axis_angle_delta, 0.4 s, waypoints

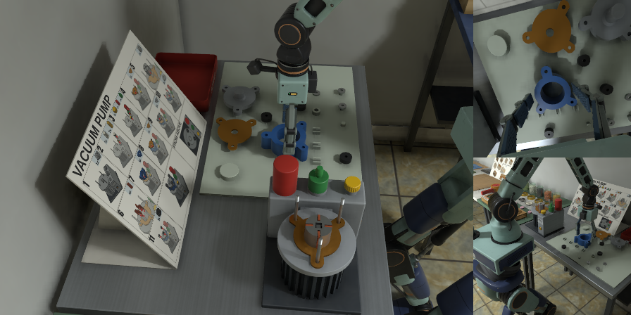R 429 -197 55, 0 0 -100, -13 -99 0, 94. Base. Camera 602 641 873, -4 -68 -73, -100 9 -2

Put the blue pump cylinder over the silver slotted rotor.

position: 0.0 0.0 -1.5; rotation: -0.50 -0.83 0.23 0.2; gripper: 9.4
base: 0.0 0.0 0.0
